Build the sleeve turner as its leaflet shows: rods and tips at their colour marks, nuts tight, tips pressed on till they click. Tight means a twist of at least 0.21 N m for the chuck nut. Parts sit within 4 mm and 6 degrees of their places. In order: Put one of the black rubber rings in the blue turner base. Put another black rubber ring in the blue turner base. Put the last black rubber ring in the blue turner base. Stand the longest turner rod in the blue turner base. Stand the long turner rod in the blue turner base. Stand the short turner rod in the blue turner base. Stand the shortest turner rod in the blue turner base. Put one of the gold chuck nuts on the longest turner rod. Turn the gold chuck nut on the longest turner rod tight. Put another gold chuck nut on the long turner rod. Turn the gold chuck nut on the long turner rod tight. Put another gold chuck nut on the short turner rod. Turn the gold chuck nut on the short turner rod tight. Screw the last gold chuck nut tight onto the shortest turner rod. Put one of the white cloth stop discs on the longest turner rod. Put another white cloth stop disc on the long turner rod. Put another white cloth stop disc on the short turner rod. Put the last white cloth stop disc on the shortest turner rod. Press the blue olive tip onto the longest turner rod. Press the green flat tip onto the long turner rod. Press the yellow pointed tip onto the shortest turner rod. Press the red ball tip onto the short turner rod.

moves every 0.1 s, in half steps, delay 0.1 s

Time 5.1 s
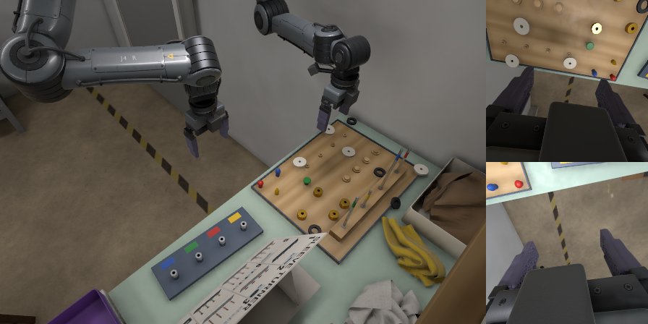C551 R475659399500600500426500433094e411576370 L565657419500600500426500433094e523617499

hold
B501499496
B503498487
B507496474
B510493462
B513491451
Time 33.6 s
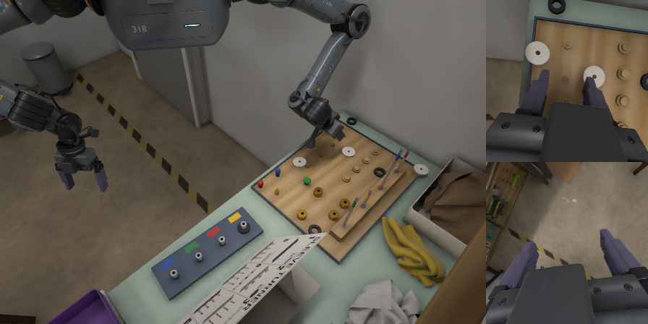C551 R382687384498597475400500509094e315593417 L583701451547579539563500422052e582616488

L568508581501468498500e417536591
L567506579501468498500e407544572
L556506567501472498500e412546549
L544508552501476498497e426542526
L531508533501484498500e448532510
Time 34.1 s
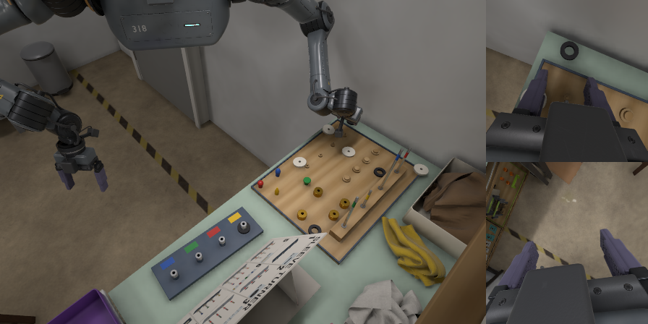C551 R382687384498597475400500509094e315593417 L600702472534579551583501444056e559626510

L520506517498492499500
L509502505498496499507
hold
L501500496
hold
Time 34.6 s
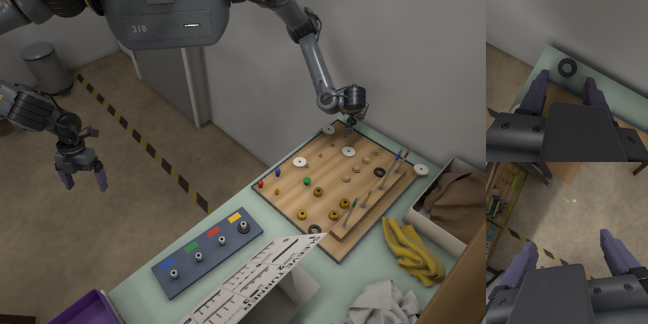C551 R382687384498597475400500509094e315593417 L605703477530579554587500451053e551631511

hold
hold
L501504503500502500500
L504510506500506500500e472514503
L507518511500512500500e448526506
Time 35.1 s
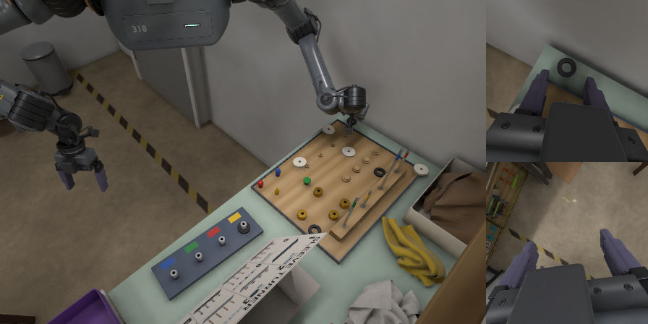C551 R382687384498597475400500509094e315593417 L605704477530579554587500450053e551632511

L508524515500518500500
L512532521500522500500
L517538525500522500500
L517540527501516498500
L515538524499510497500
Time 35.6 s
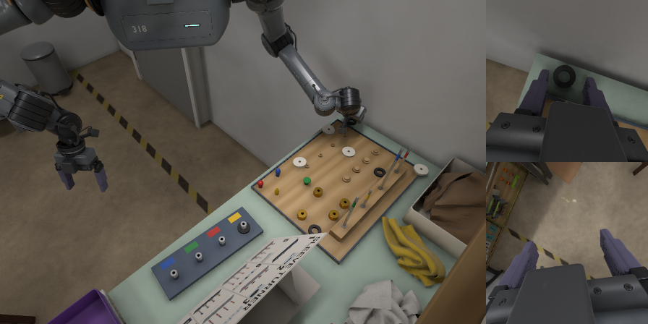C551 R382687384498597475400500509094e315593417 L608711482538579548578501438053e530642509

L513528517
L510516509
L507506504
hold
hold
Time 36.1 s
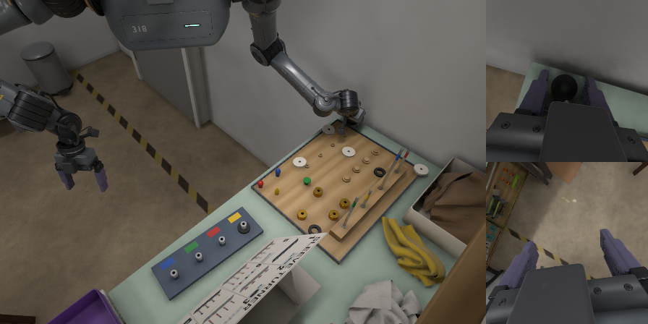C551 R382687384498597475400500509094e315593417 L612718486541579546575500434053e521647504

L499500497500500500460
L501500498500500500460
L500500500500500500460
L500500500500500500460
L500500500500500500490
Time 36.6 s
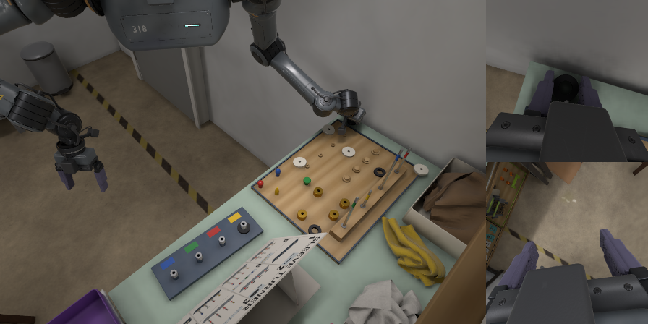C551 R382687384498597475400500509094e315593417 L611718486541579546575500434038e521647504

L500500500500500500490
L500500500500500500490
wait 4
L502490501
L500478500
L496464494500502500500
L490452486500504500500
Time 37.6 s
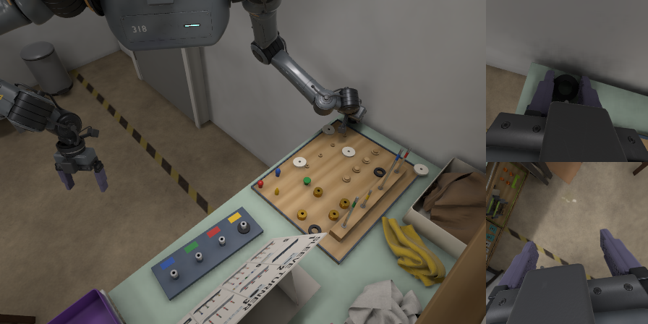C551 R382687384498597475400500509094e315593417 L611715486541579546575500434038e521647505

L477458469499510502500
L464472450497514501500
L449484432496518501500
L438492420496522501500
L432494412496524501500e615440515
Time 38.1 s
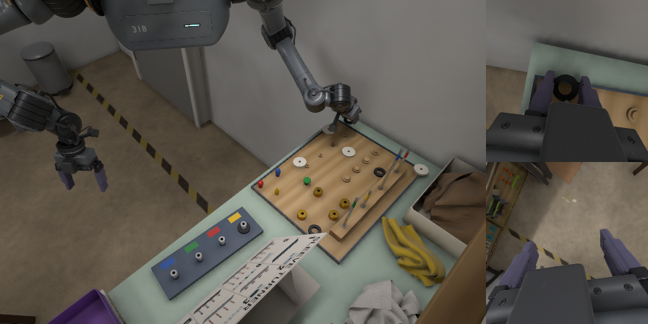C551 R382687384498597475400500509094e315593417 L601706473546580538566498425038e530638515

L431494410496524501500e643428495
L430492412495524503500e644434459
L426494410493524502500e630452425
L425494408493526502500e610464404
L430492412495526503500e581478400
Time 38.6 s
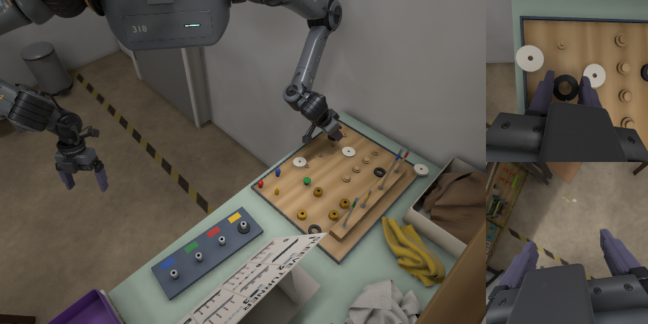C551 R382687384498597475400500509094e315593417 L581704449554581523546494412038e568621507

L433490410495524503500e556488407
L431490410496524501500e536500415
L430488407494524500500e519510424
L430488407493524502500e506520432
L430490407495526503500
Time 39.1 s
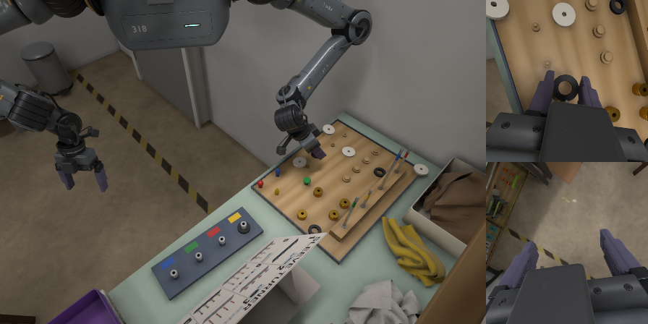C551 R382687384498597475400500509094e315593417 L563701425557582506525490404038e583617481

L429494409495526503500
L431494410493526502500
L430492412494526500500
L430492414494524500500
L428492413495524503500
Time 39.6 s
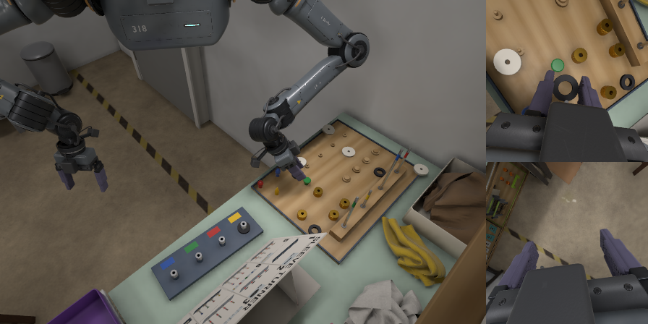C551 R382687384498597475400500509094e315593417 L543699401556582488500485401038e579626463

L429490415495526503500
L431488416496526501500
L429490415494524500500
L425492414494524500500
L421494415496526501500
